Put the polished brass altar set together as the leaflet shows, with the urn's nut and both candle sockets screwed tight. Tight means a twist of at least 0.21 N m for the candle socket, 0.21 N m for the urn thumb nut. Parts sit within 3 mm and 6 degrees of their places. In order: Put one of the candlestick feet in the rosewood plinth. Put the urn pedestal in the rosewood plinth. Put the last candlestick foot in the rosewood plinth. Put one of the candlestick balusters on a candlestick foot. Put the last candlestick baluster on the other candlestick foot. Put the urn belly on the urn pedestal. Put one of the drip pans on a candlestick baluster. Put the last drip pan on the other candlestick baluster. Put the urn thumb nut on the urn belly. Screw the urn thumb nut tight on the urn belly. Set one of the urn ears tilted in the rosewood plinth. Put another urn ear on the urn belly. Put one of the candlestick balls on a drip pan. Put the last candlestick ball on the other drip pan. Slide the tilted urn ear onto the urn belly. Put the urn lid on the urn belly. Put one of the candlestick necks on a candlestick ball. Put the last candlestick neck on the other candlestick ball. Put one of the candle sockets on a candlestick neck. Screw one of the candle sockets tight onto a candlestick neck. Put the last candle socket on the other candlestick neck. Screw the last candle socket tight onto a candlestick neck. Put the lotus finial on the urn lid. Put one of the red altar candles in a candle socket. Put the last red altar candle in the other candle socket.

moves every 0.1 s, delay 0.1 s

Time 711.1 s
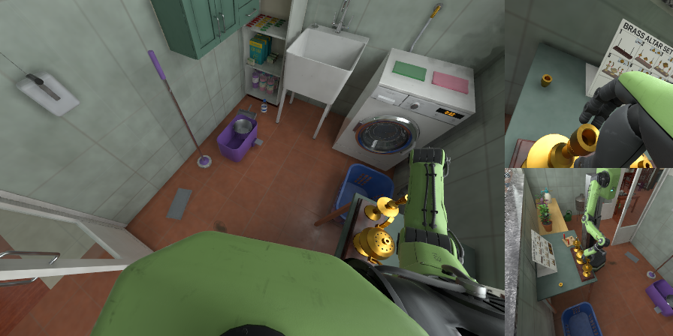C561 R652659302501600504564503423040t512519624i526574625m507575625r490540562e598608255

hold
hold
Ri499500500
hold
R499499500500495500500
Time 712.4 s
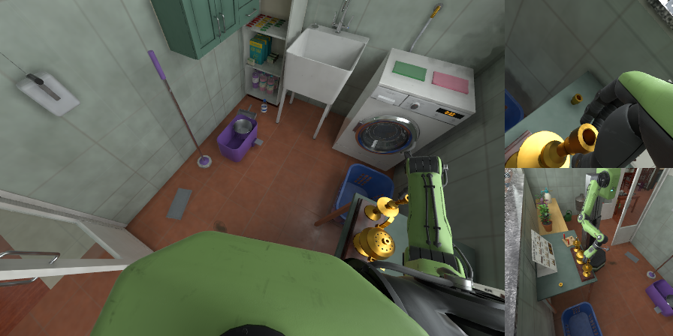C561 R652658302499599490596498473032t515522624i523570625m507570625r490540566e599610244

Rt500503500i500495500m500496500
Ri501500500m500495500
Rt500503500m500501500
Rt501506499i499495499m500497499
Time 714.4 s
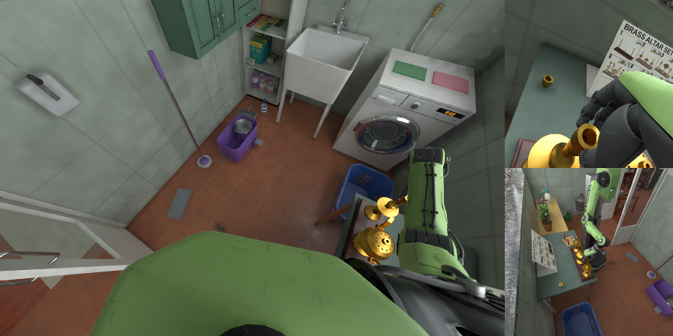C561 R651658302501600504564502423021t509529623i527564625m506567625r490542557e598608254

Rt499498500i500501500m501502500
Rt499497500i500502500m501504500
R499500500t500496500i500503500m500504500
Rt503492500i499508499m500507500r500499504
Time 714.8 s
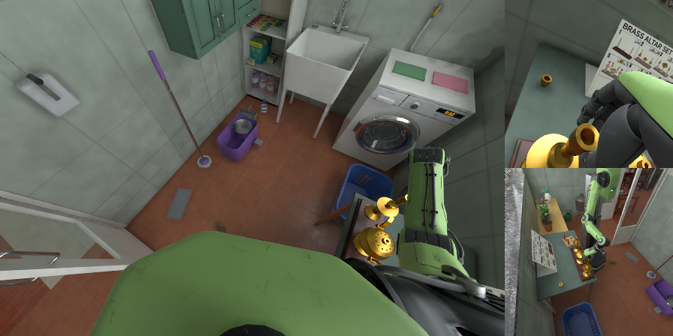C561 R651658302501600504564502423028t508526623i527567626m507570625r490541558e598608254

Rt505493501i498509499m500504500r500499506
Rt506496501i497506500
Ri498501501r500500505
R500499500500501500500
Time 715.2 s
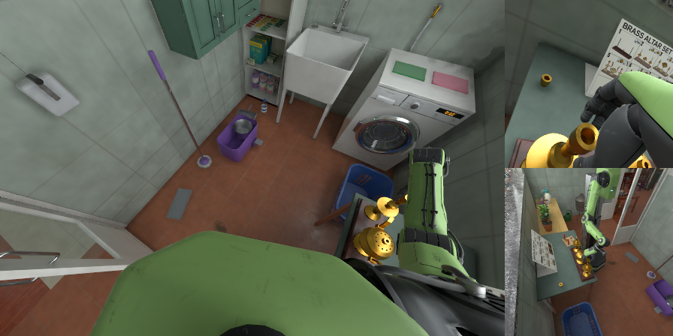C561 R651658302501600504564502423041t513519624i525576625m507575625r490540563e598608254

R500496500500503500500t501501500
R501492499500506500500
R501491499500507500500t501500500
R500492499500508500500t501497500i500502499m500502500
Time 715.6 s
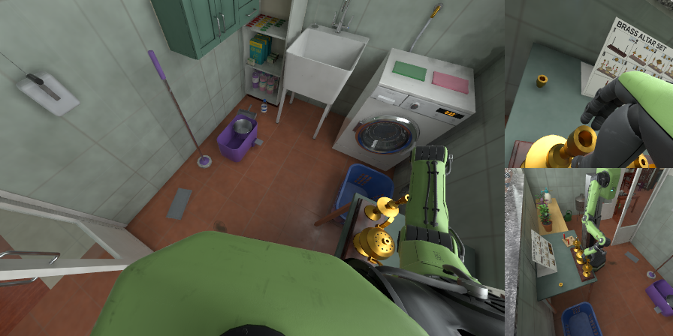C561 R652656302502600504559502419040t514519624i524574626m507575625r490540566e598607256

R500491500500509500500
R501489502500507499500t500498500i500502500
R503488506502500498500
R506489511504493497500
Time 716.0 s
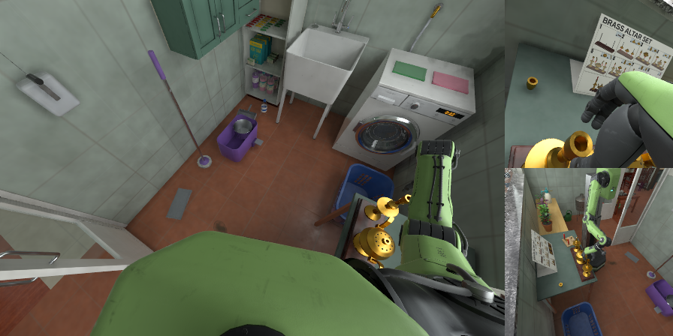C561 R652652302503600504551502414044t515517624i524576625m507576625r490540566e599605259

R507492514505488497500
R506495515505486497500
R503497516505484497500
R501498516504483497500
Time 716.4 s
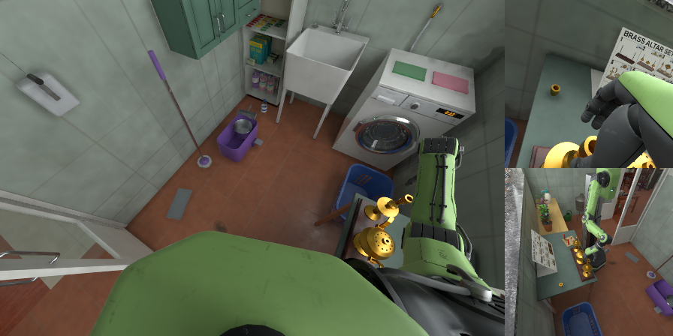C561 R655649308506599512565505424045t515517624i524577626m507577625r490540566e600605257

R499499516503483497500
R497499517503483498500
R493500519502482499500
R488502520501482500500
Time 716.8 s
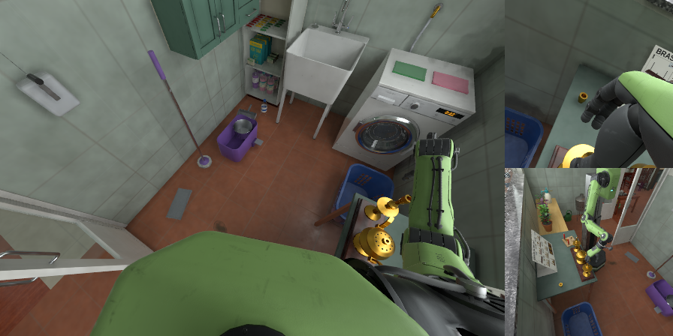C561 R654649315505598517582506443045t515517624i524577626m507577625r490540566e600607254

R483505521500482501500
R480509520500482502500
R479512519500482502500
R478514519500482501500
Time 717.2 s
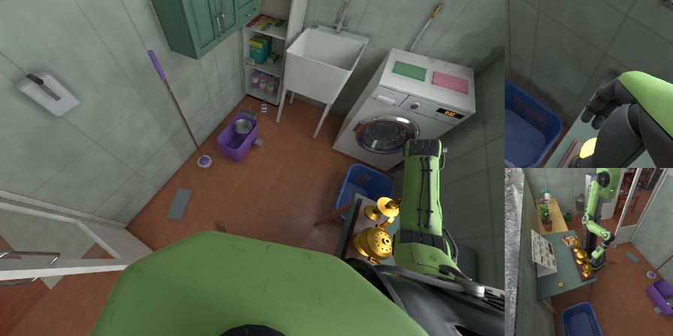C561 R647651324499598518594507466045t515517624i524577626m507577625r490540566e597609254

R478514518500482501500
R478515518501482500500
R478516517501482500500
R477518517501482500500
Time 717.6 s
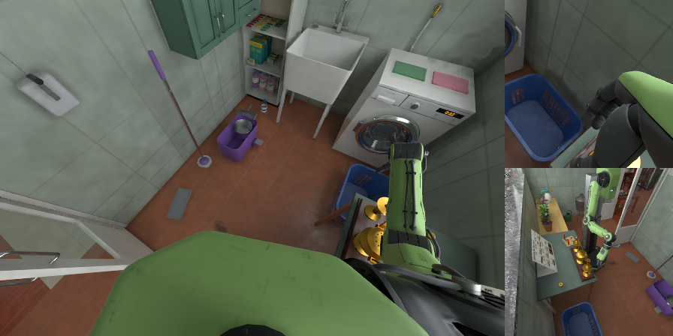C561 R638657331493598517599508492045t515517624i524577626m507577625r490540566e592614254

R476519517501482500500
R475520517501482500500
R473521518501482500500
R473521518501482499500
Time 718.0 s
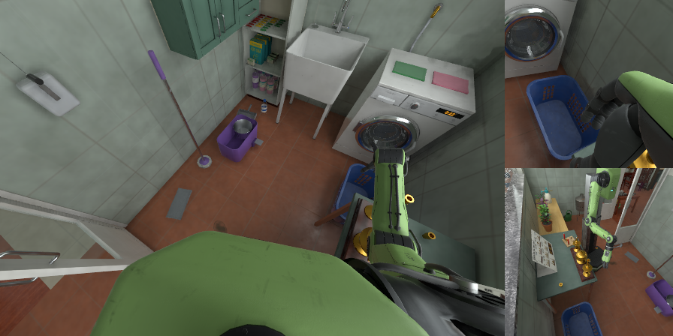C561 R628665338489598515598508519045t515517624i524577626m507577625r490540566e586618254

R472522518501482499500
R470522518501482499500
R470522518501482499500
R469522518501482498500
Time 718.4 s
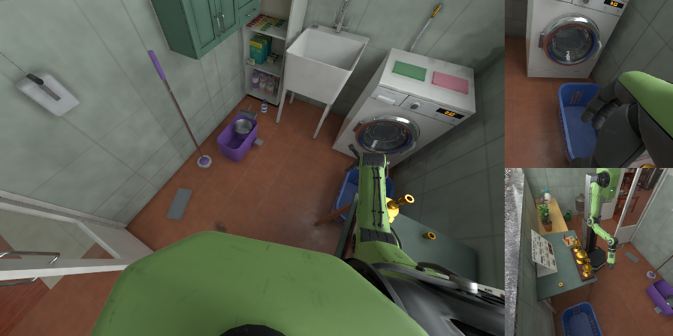C561 R616675345487598513590506544045t515517624i524577626m507577625r490540566e579621257

R469523518501482498500
R468523518501482498500
R468522518501483497500
R469521518501484497500
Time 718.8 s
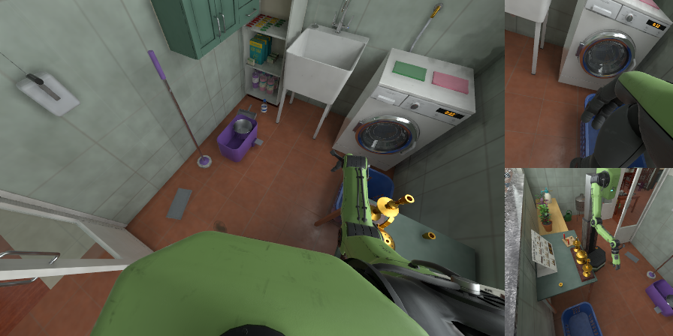C561 R603684353487599510575503566045t515517624i524577626m507577625r490540566e571623261

R472519515501486497500
R477515512500489497500
R487509507500493498500
R495503502
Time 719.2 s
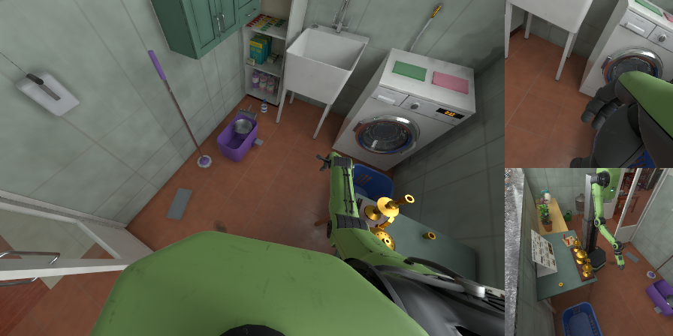C561 R593692358489599508562500579045t515517624i524577626m507577625r490540566e564623266

hold
hold
R500500500
B505500494
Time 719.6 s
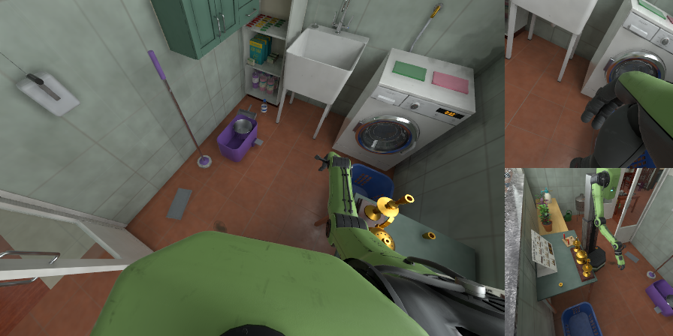C561 R592692359489599509561500579045t515517624i524577626m507577625r490540566e564623267

B514500484
B525499471
R502502502 B535499460
B544498451
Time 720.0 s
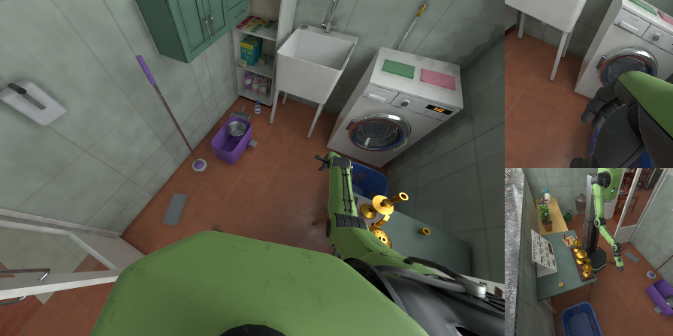C561 R593691359489599509561499579045t515517624i524577626m507577625r490540566e563623267

B552497442
B559497434
R501501500 B564496428
R501501500 B567495422
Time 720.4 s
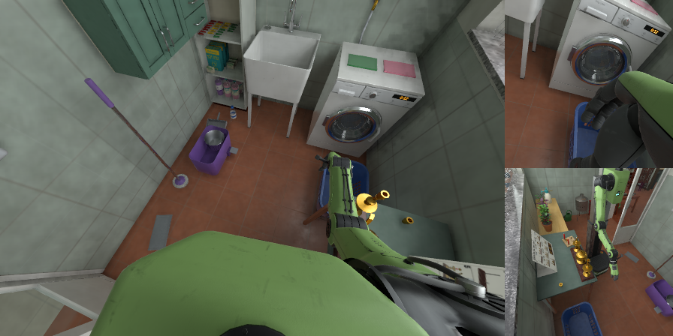C561 R593692359489599509561500579045t515517624i524577626m507577625r490540566e563623266

B570495419
B571495421
B570495421
B567495423
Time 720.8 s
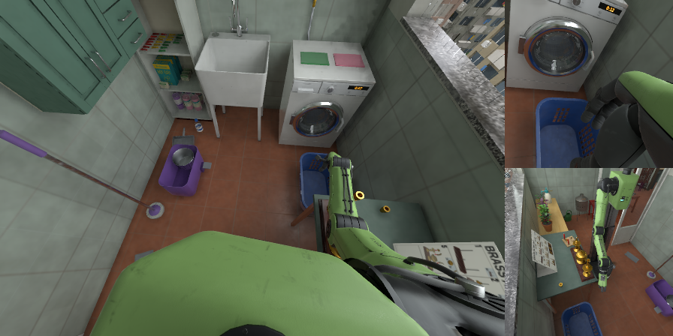C561 R593692358489599508561500579045t515517624i524577626m507577625r490540566e562623265

B562496429
B557496435
B550497443
R500499499 B542497452
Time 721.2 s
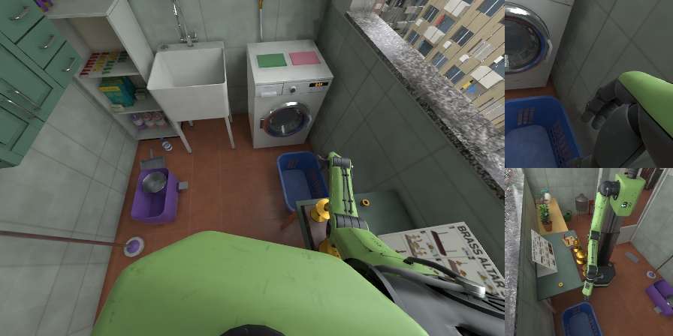C561 R593692358489599508561500579045t515517624i524577626m507577625r490540566e562623265

B532498464
B523499476
R499498499 B512499488
R498498499 B504499491
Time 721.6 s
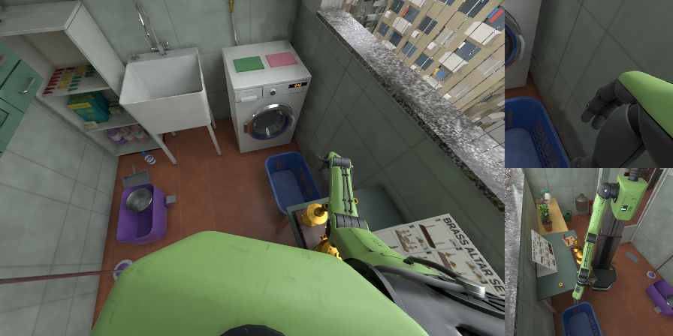C561 R592692358489599508561500579045t515517624i524577626m507577625r490540566e563623266

B500499482
R500499498 B499499465
R502500499 B499499448
B500499437
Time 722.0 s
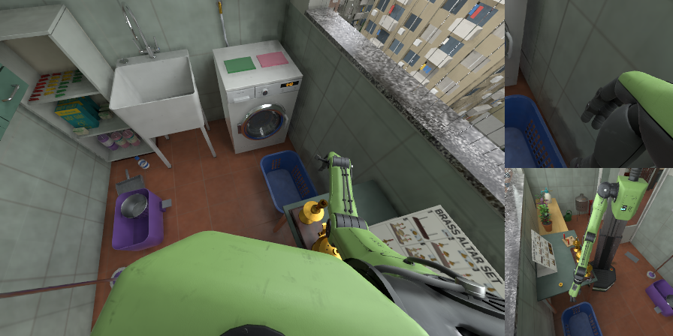C561 R593692358489599508561500579045t515517624i524577626m507577625r490540566e563623268

R501500499 B500499431
R500500499 B500499430
B500499433
B500499442
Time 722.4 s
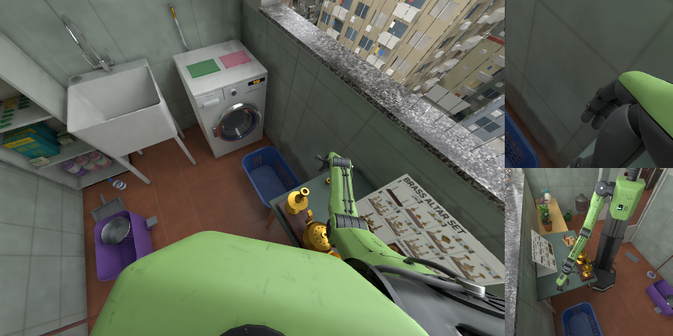C561 R593692358489599508561500579045t515517624i524577626m507577625r490540566e563623268

B499499455
R499500501 B499499472
B499499488
R498500502
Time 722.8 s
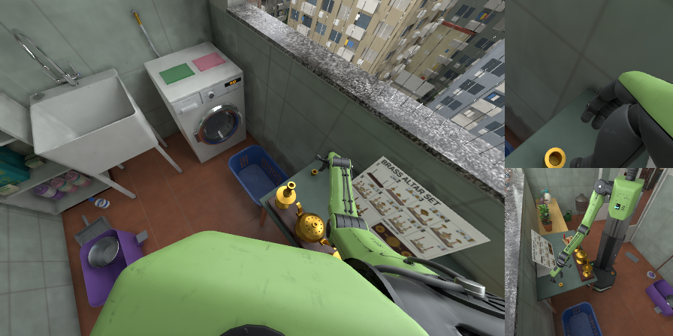C561 R592692359489599509561500579045t515517624i524577626m507577625r490540566e563623267

hold
hold
hold
B500500500
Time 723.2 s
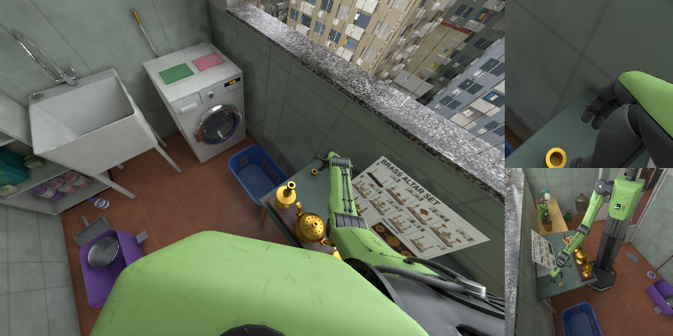C561 R592692359489599508561500579045t515517624i524577626m507577625r490540566e564623267

R500503500
R499510500e500509500
R499518500e500518500
R499523500e500523500
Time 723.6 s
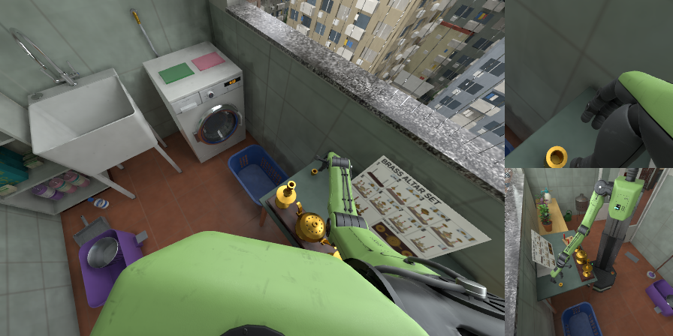C561 R592693359489599508561500579045t515517624i524577626m507577625r490540566e564621268

R500521501e500522500
R500516500e500521499
R500508500e500512499
R500502500
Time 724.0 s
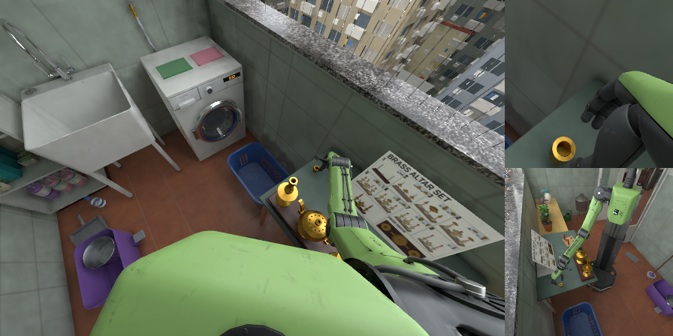C561 R592692359489599508561500579045t515517624i524577626m507577625r490540566e564622267

hold
hold
hold
R492500503500498500500
R486502505500496500500
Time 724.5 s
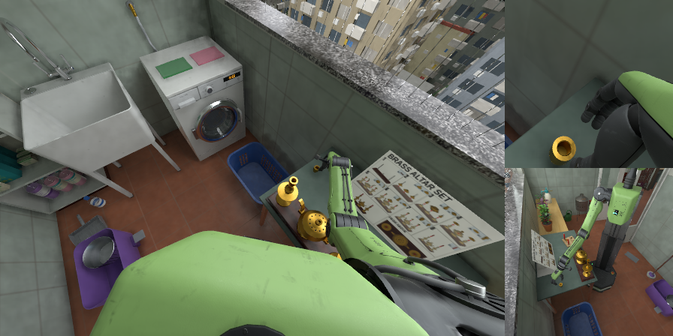C561 R592692359489599509561500579045t515517624i524577626m507577625r490540566e564623267

R488509503
R495518500500498500500
R499522500
R500520500
